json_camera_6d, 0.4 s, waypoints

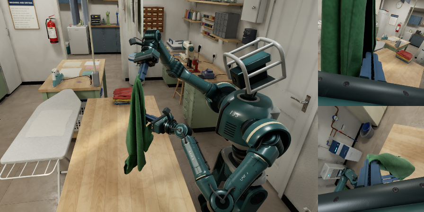R -76 -120 918, -23 93 -30, -73 4 68, 2. L -59 52 1038, -78 -27 56, 63 -34 70, 2. Base. Camera 1790, 2 -89 -46
{"right": {"position": [-0.076, -0.120, 0.918], "rotation": [-0.641, -0.372, -0.671, -0.733, 0.040, 0.679], "gripper": 0.002}, "left": {"position": [-0.059, 0.052, 1.038], "rotation": [-0.003, -0.899, -0.438, 0.627, -0.343, 0.700], "gripper": 0.002}, "base": [0.000, 0.000, 0.000]}

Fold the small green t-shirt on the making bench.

{"right": {"position": [-0.076, -0.121, 0.918], "rotation": [-0.640, -0.373, -0.672, -0.734, 0.040, 0.678], "gripper": 0.000}, "left": {"position": [-0.059, 0.052, 1.038], "rotation": [-0.003, -0.899, -0.438, 0.627, -0.343, 0.700], "gripper": 0.000}, "base": [0.000, 0.000, 0.000]}
